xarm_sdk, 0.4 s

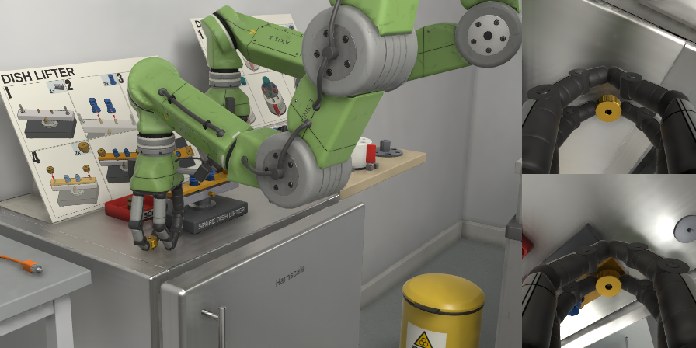R 521 -127 90, 0 0 -100, -67 -74 0, 0, tips 18 -5 145, 18 5 146, -18 17 146, -18 -18 146. L 480 120 18, 0 -1 -100, -25 97 -1, 0, tips 18 4 145, 18 -6 146, -18 -17 146, -18 17 146. Base. Camera -214 927 422, 51 -82 -27, -85 -53 1
right.set_servo_cartesian([521.0, -127.1, 89.5, -179.7, 0.1, -42.0])
right.set_gripper_position(0)
right.move_thumb(18.4, -4.5, 145.5)
right.move_index(18.4, 5.5, 145.8)
right.move_middle(-18.4, 16.6, 146.5)
right.move_ring(-18.4, -18.2, 145.8)
left.set_servo_cartesian([480.1, 120.0, 17.7, -179.7, -0.1, -165.6])
left.set_gripper_position(0)
left.move_thumb(18.3, 3.7, 145.1)
left.move_index(18.4, -6.4, 145.5)
left.move_middle(-18.4, -17.5, 145.8)
left.move_ring(-18.4, 17.3, 145.8)
base.move(0.0, 0.0, 0.0)

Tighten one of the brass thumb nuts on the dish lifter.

right.set_servo_cartesian([512.4, -132.4, 90.9, -180.2, 0.0, -75.4])
right.move_thumb(18.4, 11.9, 136.8)
right.move_index(18.4, -19.0, 132.1)
right.move_middle(-18.4, -10.2, 134.2)
right.move_ring(-18.4, 7.1, 134.7)
left.set_servo_cartesian([480.1, 120.0, 17.8, -179.7, -0.1, -165.6])
left.move_thumb(18.3, -11.3, 137.1)
left.move_index(18.4, 16.7, 132.5)
left.move_middle(-18.4, 7.4, 134.8)
left.move_ring(-18.4, -7.4, 134.9)
base.move(0.1, -0.1, 0.0)
